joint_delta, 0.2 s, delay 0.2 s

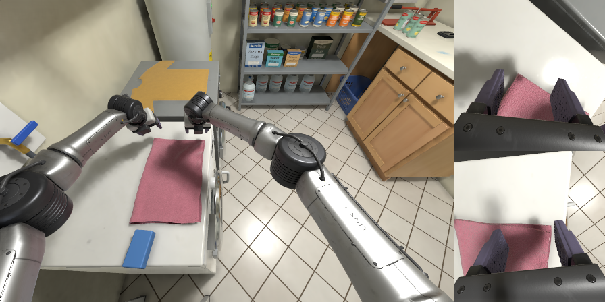R joints 84 2 -87 44 -108 64 49, 744 7 83, 41 13 -90, -2 -99 -16, 66. L joints 88 18 -98 43 -94 58 41, 787 197 84, 43 -6 -90, 19 -97 16, 66. Torso joints 369. Base. Head -12 53. Camera 233 -15 580, 59 -12 -80, -20 -98 0

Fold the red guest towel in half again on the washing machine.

R496506498508498497503490 L496502499502499496501488
